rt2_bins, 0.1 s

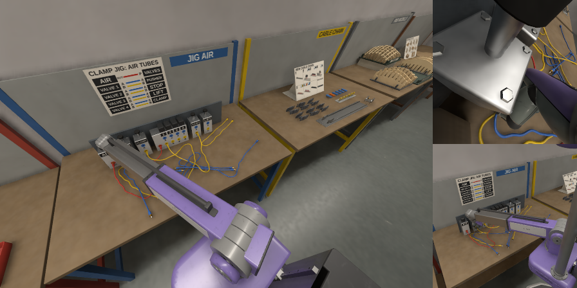R 822 131 38, 13 26 -96, -24 -93 -29, 0, tips 19 37 104, 19 57 104, 7 32 69, -8 29 64, -17 31 56. Base. Camera 17 119 838, 51 -45 -73, -66 -75 0

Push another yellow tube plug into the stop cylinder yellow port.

0 129 128 128 128 128 128 255 128 128 128 128 128 128 128 128 128 128 128 128 128 128 128 128 128 128
